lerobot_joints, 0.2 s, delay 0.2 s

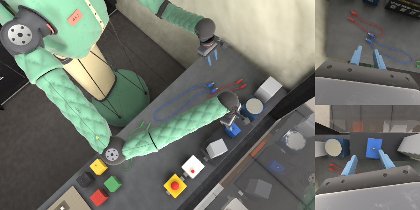R joints 63 26 -70 84 47 -83 59, 935 -84 207, 34 -4 -94, -11 -99 0, 63. L joints 23 21 -22 118 28 -109 14, 720 164 241, 32 -11 -94, -34 -94 0, 33. Torso joints 899. Base. Camera 825 -441 1336, -22 24 -95, 89 44 -9
{"right_j1.pos": 62.6, "right_j2.pos": 26.1, "right_j3.pos": -69.6, "right_j4.pos": 83.8, "right_j5.pos": 47.2, "right_j6.pos": -83.5, "right_j7.pos": 58.8, "right_grip.pos": 58, "left_j1.pos": 23.4, "left_j2.pos": 20.5, "left_j3.pos": -21.9, "left_j4.pos": 118.4, "left_j5.pos": 28.2, "left_j6.pos": -109.3, "left_j7.pos": 14.2, "left_grip.pos": 30, "t1.pos": 899.3, "forward.pos": 0.0, "left.pos": 0.0, "turn_left.pos": 0.0}

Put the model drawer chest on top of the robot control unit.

{"right_j1.pos": 62.6, "right_j2.pos": 20.1, "right_j3.pos": -72.8, "right_j4.pos": 80.7, "right_j5.pos": 49.3, "right_j6.pos": -78.0, "right_j7.pos": 44.7, "right_grip.pos": 58, "left_j1.pos": 23.5, "left_j2.pos": 20.5, "left_j3.pos": -21.9, "left_j4.pos": 117.9, "left_j5.pos": 28.2, "left_j6.pos": -109.1, "left_j7.pos": 14.0, "left_grip.pos": 30, "t1.pos": 898.9, "forward.pos": 0.0, "left.pos": 0.0, "turn_left.pos": -0.1}
